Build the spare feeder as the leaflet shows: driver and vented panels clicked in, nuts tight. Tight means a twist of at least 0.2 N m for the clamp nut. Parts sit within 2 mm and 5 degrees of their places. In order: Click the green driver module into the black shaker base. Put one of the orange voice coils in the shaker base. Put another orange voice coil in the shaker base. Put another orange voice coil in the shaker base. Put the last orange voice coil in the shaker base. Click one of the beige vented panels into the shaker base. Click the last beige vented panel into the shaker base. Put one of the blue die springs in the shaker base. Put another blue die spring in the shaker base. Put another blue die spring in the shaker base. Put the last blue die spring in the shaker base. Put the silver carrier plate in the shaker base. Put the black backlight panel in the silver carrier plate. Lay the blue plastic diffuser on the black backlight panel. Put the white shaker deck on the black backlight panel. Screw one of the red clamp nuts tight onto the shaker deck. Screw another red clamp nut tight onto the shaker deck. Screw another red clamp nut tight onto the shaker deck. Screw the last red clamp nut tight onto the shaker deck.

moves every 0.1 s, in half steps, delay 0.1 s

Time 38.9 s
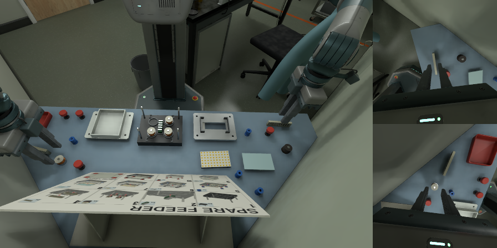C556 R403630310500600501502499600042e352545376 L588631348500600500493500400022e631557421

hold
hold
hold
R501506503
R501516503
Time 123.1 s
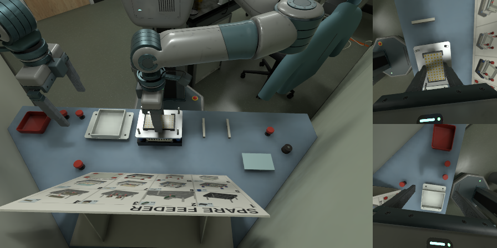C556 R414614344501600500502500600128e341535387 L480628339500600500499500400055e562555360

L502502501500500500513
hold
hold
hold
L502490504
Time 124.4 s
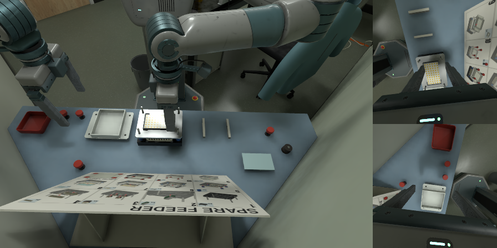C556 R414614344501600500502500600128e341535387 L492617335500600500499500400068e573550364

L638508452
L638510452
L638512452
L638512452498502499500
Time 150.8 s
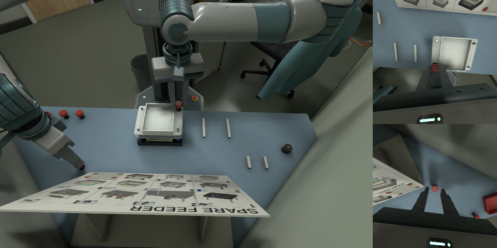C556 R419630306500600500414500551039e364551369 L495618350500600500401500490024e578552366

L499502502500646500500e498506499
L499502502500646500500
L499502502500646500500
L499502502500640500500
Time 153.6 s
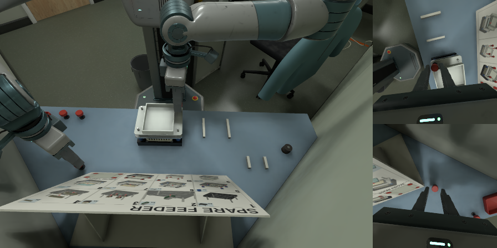C556 R419630305500600500414500551039e363551369 L495618350500600500501500400033e578550367

L502498501499352502500
L501498503499352502500e503490502
L501498503499352502500
L501498503500352500500
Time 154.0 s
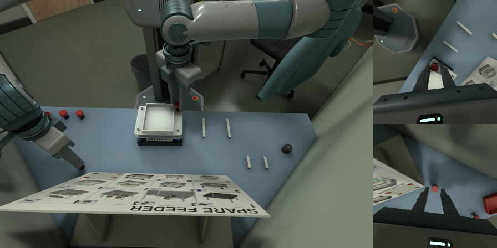C556 R419630305500600500414500551039e363551369 L495618350500600500574500433033e578549367

L501498503500352500500
L501498503500352500500
L501498503500352500500e496488499
L501498503500352500500
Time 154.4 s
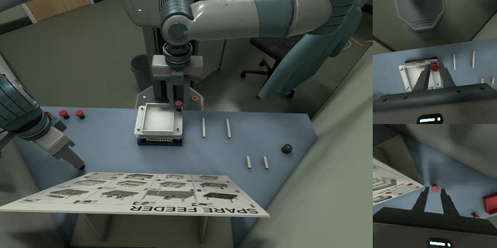C556 R419630305500600500414500551039e363551369 L495618350500600500600500510033e578547367

L501498503500352500500
R501498503 L501500503500352500500
L501498503500354500500e497488501
L502498501500360500468
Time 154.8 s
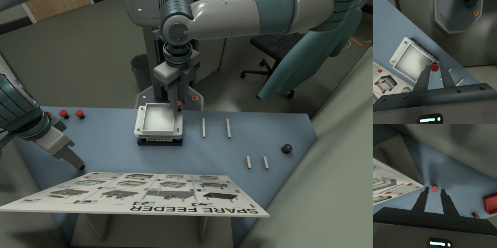C556 R419630305500600500414500551039e363551369 L495618350500600500560500580033e578545367

L499498502500400500500
L499498502500454500500
L499498502500528500500
L499498502500586500500
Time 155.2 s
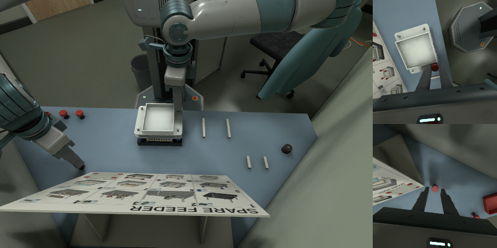C556 R419630305500600500414500551039e363551369 L495618350500600500514500599024e578543367

L499498502500624500500
L499498502500640500500e501510498
L501498503500646500500
L501498503500648500500
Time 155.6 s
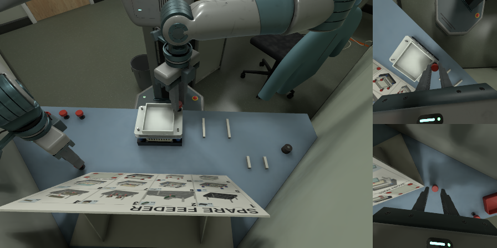C556 R419630305500600500414500551039e363551369 L495618350500600500572500570024e578545367

L501498503500648500500
L501498503500648500500
L501498503500648500500e497510498
L501498503500648500500
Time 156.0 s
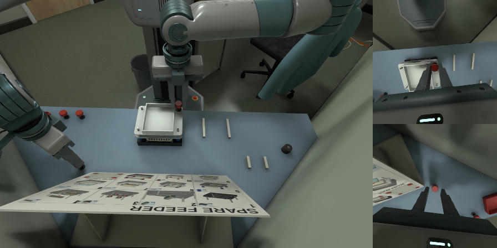C556 R419630305500600500414500551039e363551369 L495618350500600500600500494024e578547367

L501498503500648500500
L501498503500648500500
L501498503500650500500
L501498503500650500500e497510498
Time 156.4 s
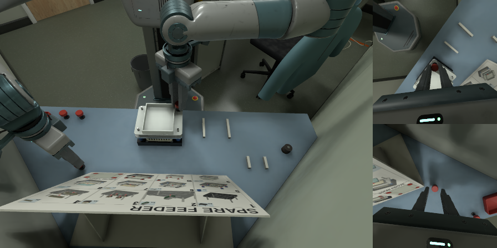C556 R419630305500600500414500551039e363551369 L495618350500600500563500422024e578549367

L502498501500648500500
L502498501500648500500
L502498501500648500500
L502498501500648500500e498506499
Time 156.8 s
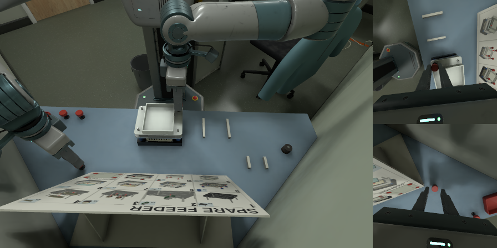C556 R419630305500600500414500551039e363551369 L495618350500600500484500401024e579550367

L502498501500648500500
L502498501500648500500
L502498501500648500500
L502498501500648500500
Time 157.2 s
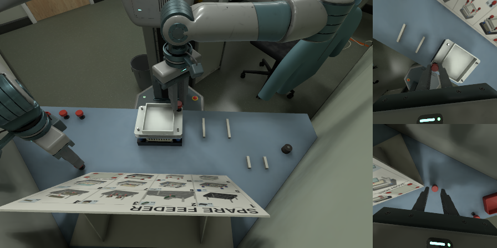C556 R419630306500600500414500551039e363551369 L495618350500600500416500445024e579551367

L502496501500648500500
L500496500500648500500e497508498
L500496500500650500500
L500496500500650500500
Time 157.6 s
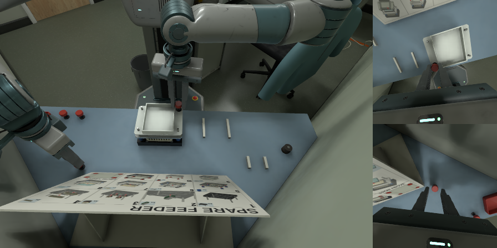C556 R419630305500600500414500551039e363551369 L495618350500600500403500525024e579553367

L500496500500648500500e498502499
L500496500500640500500
L500496500500602500500
hold
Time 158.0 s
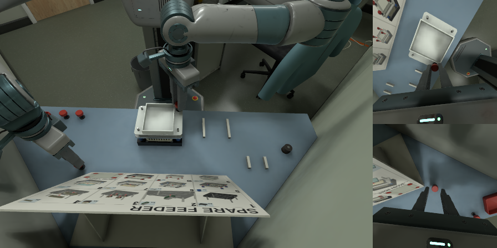C556 R419630305500600500414500551039e363551369 L495618350500600501452500588024e579554366

hold
L499496502500508500500
hold
hold
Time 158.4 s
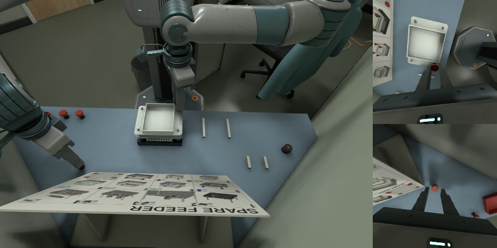C556 R419630305500600500414500551039e363551369 L495618350500600500467500594024e578554366

hold
L499496502500492500510
L499496502500478500509
L501498503500440500500
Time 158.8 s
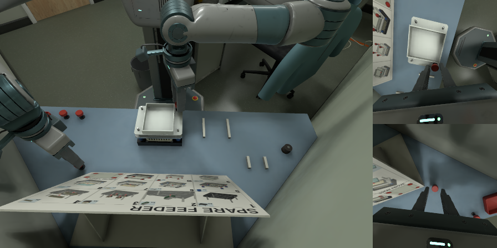C556 R419630305500600500414500551039e363551369 L495618350500600500465500594034e578554366

L501500503500400500500
L501500503500372500500
L501498503500358500500e500494500
L501498503500354500500
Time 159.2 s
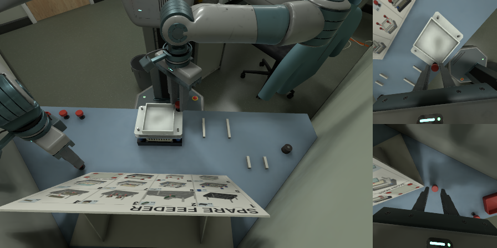C556 R419630305500600500414500551039e363551369 L495618350500600500422500563033e578554366

L502498501500354500500
L502498501500354500500
L502498501500352500500e502492501
L501498503500352500500
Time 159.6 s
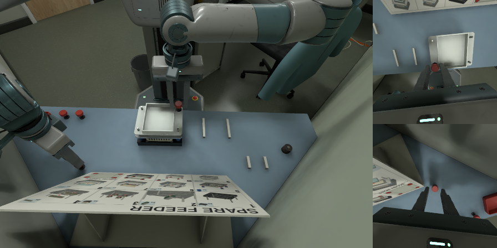C556 R419630305500600500414500551039e363551369 L495618350500600500401500485033e578553366

L501498503500352500500
L499498502499354502500
L499498502499354502500e496492499
L501498503500352500500
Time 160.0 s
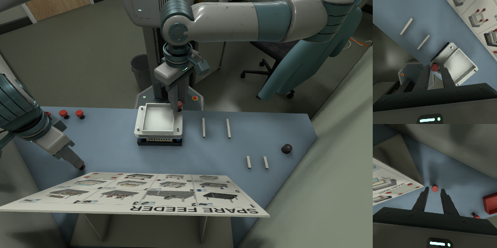C556 R419630305500600500414500551039e363551369 L495618350500600500444500417033e579551367

L501498503500352500500
L501498503500352500500
L502498501500354500500e496492499
L501498503500354500500
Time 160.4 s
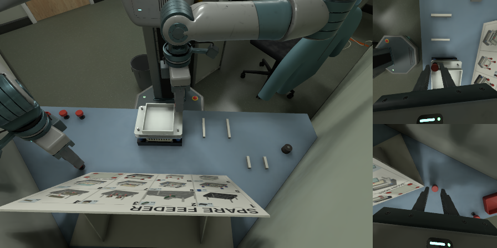C556 R419630305500600500414500551039e363551369 L495618350500600500524500403033e579550367

L499498502500352500500
L499498502500352500500
L501498503500352500500e496492499
L502498501498352499500
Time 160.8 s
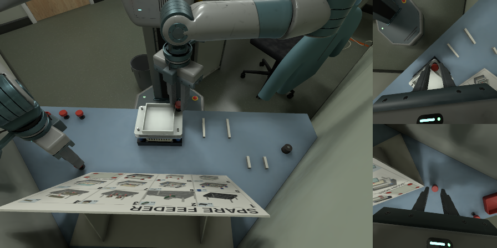C556 R419630305500600500414500551039e363551369 L495618350500600500588500452033e578548367

L501498503498352499500
L501498503500354500500e497488501
L501498503500354500500
L501498503500354500500
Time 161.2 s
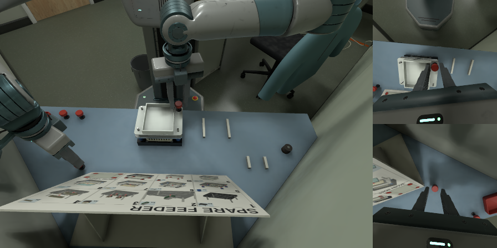C556 R419630305500600500414500551039e363551369 L495618350500600500595500532033e578547367

L499498502500352500500
L499498502500352500500
L502498501500360500468e497488501
L502498501500400500500
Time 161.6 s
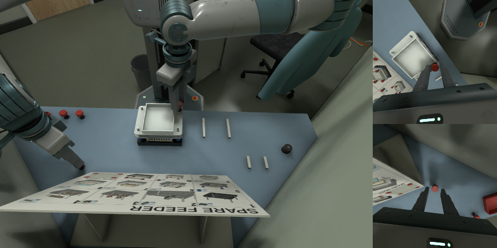C556 R419630305500600500414500551039e363551369 L495618350500600500541500591032e578545367

L502498501500454500500
L502498501500526500500
L502498501500586500500
L502498501500624500500
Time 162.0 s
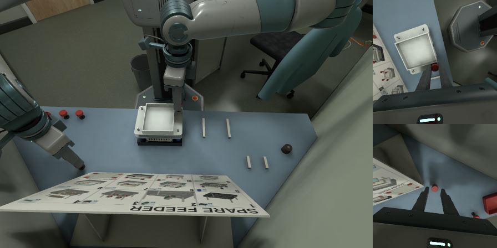C556 R419630306500600500414500551039e363551369 L495618350500600500516500599023e578543367

L502498501500642500500e501510498
L502498501500646500500
L502498501500648500500
L502498501500648500500
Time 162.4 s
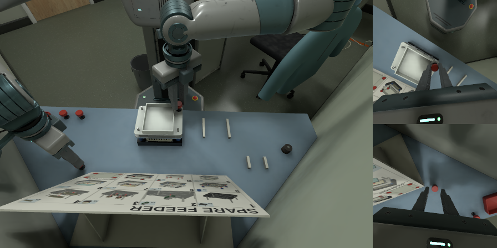C556 R419630305500600500414500551039e363551369 L495618350500600500584500555023e578545367

L500498500500648500500
L500498500500648500500
L500498500500648500500e497508498
L500498500500648500500
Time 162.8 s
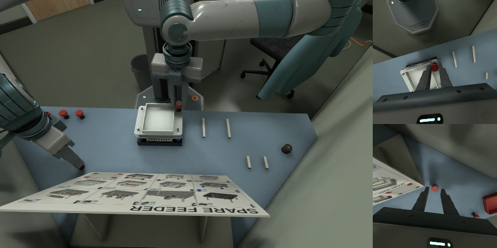C556 R419630305500600500414500551039e363551369 L495618350500600500597500475023e578548367

L500498500500648500500
L500498500499648502500
L500498500499650502500
L499498502499650502500e498510499
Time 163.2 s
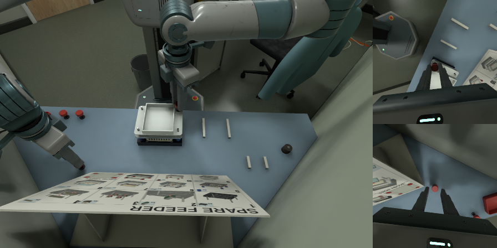C556 R419630305500600500414500551039e363551369 L495618350500600500546500411023e578549367

L499498502500648500500
L499498502500648500500
L499498502500648500500
L499498502500648500500e503508499
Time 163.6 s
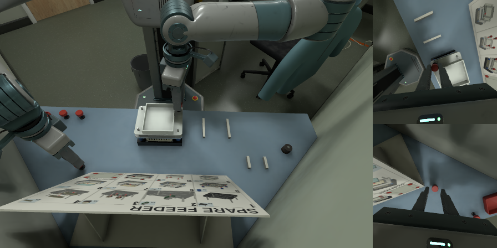C556 R419630305500600500414500551039e363551369 L495618350500600500465500406023e578551367

L501498503500648500500
L501498503500648500500
L501498503500648500500
L501498503500650500500
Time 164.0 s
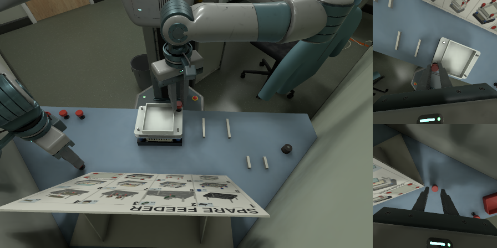C556 R419630305500600500414500551039e363551369 L495618350500600500407500462023e579552367

L501498503500650500500e498510499
L501498503500648500500
L501498503500648500500
L501496503500648500500
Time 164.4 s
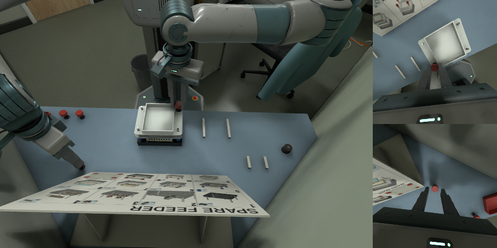C556 R419630305500600500414500551039e363551369 L495618350500600500410500544023e579553366

L501496503500642500500e498506499
L501496503500602500500
L502496501500558500500
hold
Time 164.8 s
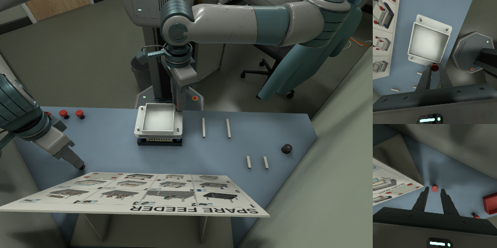C556 R419630305500600500414500551039e363551369 L495618350500600500460500592023e579554366

hold
hold
hold
L502496501500492500510
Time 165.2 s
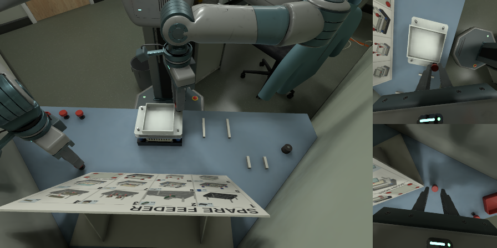C556 R419630305500600500414500551039e363551369 L495618350500600500466500594023e579554366

L502496501500478500509
L501498503500440500500
L501500503500402500500
L499500502500372500500e500492500
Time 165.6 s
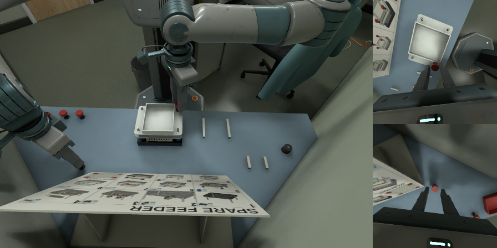C556 R419630305500600500414500551039e363551369 L495618350500600500449500586032e579554366

L499498502500360500500
L499498502500354500500
L501498503500354500500
L501498503500354500500
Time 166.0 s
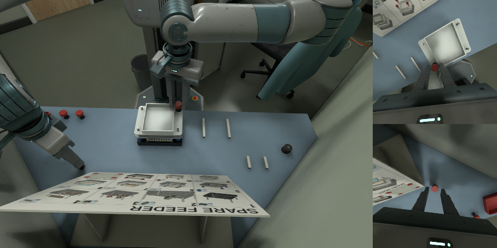C556 R419630305500600500414500551039e363551369 L495618350500600500403500525032e578553366

L501498503500354500500e500494500
L501498503500352500500
L501498503500352500500
L501498503499352502500
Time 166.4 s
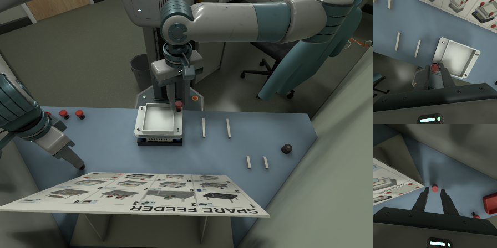C556 R419630305500600500414500551039e363551369 L495618350500600500416500446032e578552366

L501498503499354502500e502494501
L501498503499354502500
L501498503500354500500
L501498503500354500500e496488499
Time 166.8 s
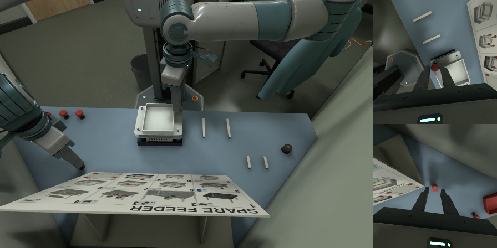C556 R419630305500600500414500551039e363551369 L495618350500600500483500401032e579551367

L500498500500352500500
L500498500500352500500
L499498502500352500500
L501498503500354500500
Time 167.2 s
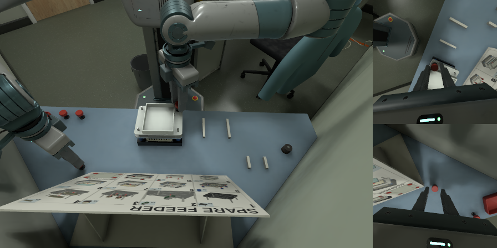C556 R419630305500600500414500551039e363551369 L495618350500600500561500421032e578549367

L501498503500354500500e496490499
L501498503500354500500
L501498503498354499500
L501498503498354499500
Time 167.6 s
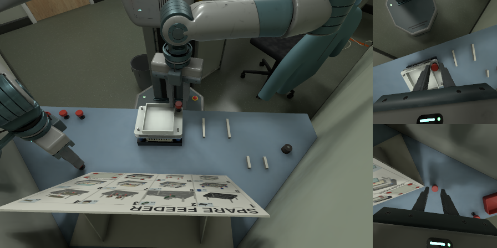C556 R419630305500600500414500551039e363551369 L495618350500600501600500491032e578547367

L501498503500352500500
L501498503500352500500e497488501
L501498503500352500500
L499498502500354500500
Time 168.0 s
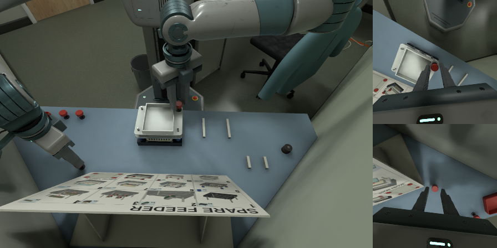C556 R419630305500600500414500551039e363551369 L495618350500600501574500567032e578546367

L500498500500362500468
L500498500500402500500
L502500501500454500500
L502500501500526500500
